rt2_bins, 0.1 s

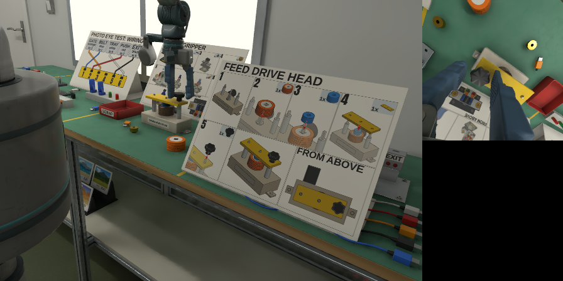R 599 36 121, 0 0 -100, -31 95 0, 50. Base. Camera -149 -643 364, 77 53 -37, 59 -81 6

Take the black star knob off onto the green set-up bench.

0 130 128 128 128 128 100 112 128 128 128
